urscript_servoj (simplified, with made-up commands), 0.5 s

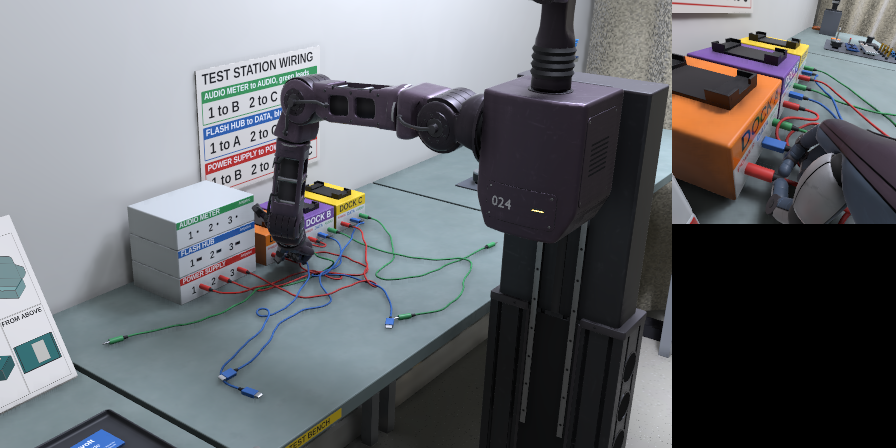R joints -3 93 -84 88 64 -45 -142, -12 -624 866, 0 -52 -86, -100 5 -3, 0, tips 15 31 90, 17 46 91, 5 37 56, -9 35 49, -18 34 45. Torso joints 773. Base. Camera 1269 555 1642, -72 -58 -37, -63 78 1
servoj([-0.0603, 1.6282, -1.4582, 1.5328, 1.1158, -0.7910, -2.4793])
rq_move(255)
set_thumb([0.015, 0.031, 0.090])
set_index([0.017, 0.046, 0.091])
set_middle([0.005, 0.037, 0.056])
set_ring([-0.009, 0.035, 0.049])
set_little([-0.018, 0.034, 0.045])
set_torso([0.773])
set_base([0.000, 0.000, 0.0000])

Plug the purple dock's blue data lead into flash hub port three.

servoj([-0.0605, 1.6295, -1.4588, 1.5371, 1.1122, -0.7916, -2.4755])
rq_move(235)
set_thumb([0.014, 0.026, 0.090])
set_index([0.015, 0.053, 0.091])
set_middle([0.005, 0.036, 0.062])
set_ring([-0.009, 0.034, 0.055])
set_little([-0.018, 0.033, 0.049])
set_base([0.000, 0.000, 0.0002])
